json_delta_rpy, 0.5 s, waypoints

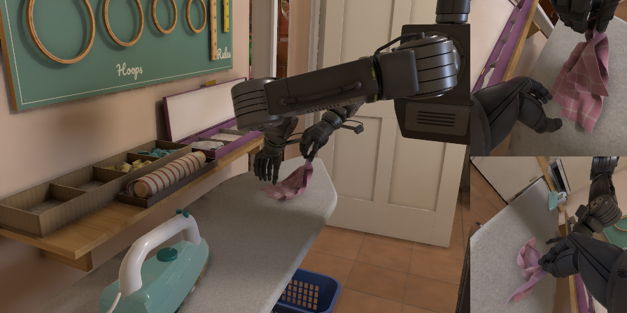R 392 -124 986, 39 6 -92, 15 98 13, 0, tips 11 37 104, 22 40 105, 2 40 106, -10 38 102, -23 40 92. L 469 -17 936, -5 15 -99, -71 69 14, 40, tips 13 -13 104, 18 -65 105, 3 -65 105, -11 -66 102, -23 -68 92. Base. Camera -9 1013 1366, 48 -82 -30, -86 -50 0

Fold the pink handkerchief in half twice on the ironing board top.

{"right": {"position": {"x": 0.1, "y": 0.1, "z": -0.1}, "thumb": {"thumb_x": 3.7, "thumb_y": 17.7, "thumb_z": -8.2}, "index": {"index_x": -5.1, "index_y": -9.1, "index_z": -4.1}, "middle": {"middle_x": 2.3, "middle_y": -7.9, "middle_z": -4.4}, "ring": {"ring_x": 0.0, "ring_y": 0.8, "ring_z": 0.0}, "little": {"little_x": 0.1, "little_y": 0.7, "little_z": 0.0}}, "left": {"position": {"x": -3.9, "y": 22.0, "z": -3.0}, "rotation": {"roll": 2.0, "pitch": -2.4, "yaw": -8.3}, "grip": 0.59, "thumb": {"thumb_x": 0.0, "thumb_y": 5.8, "thumb_z": 0.0}, "index": {"index_x": 0.0, "index_y": -5.9, "index_z": 0.0}, "middle": {"middle_x": 0.0, "middle_y": -5.9, "middle_z": 0.0}, "ring": {"ring_x": 0.0, "ring_y": -5.9, "ring_z": 0.0}, "little": {"little_x": 0.0, "little_y": -4.8, "little_z": 0.0}}, "base": {"forward": -0.1, "left": -0.1, "turn_left": 0.0}}
